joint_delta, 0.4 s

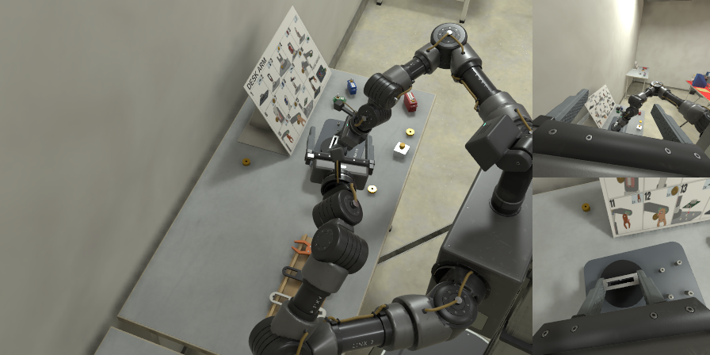R joints 99 44 -107 116 -62 -28 -34, 585 -263 109, 53 7 -84, 19 -98 4, 54. L joints 103 50 -32 130 -57 7 -55, 405 117 605, 42 -91 -7, -90 -40 -15, 110. Torso joints 688. Base. Camera 33 987 1657, 34 -52 -78, -86 -51 -3

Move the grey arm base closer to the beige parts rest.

R527311523395440541566490 L506500501501498502505500 T498 B500500500
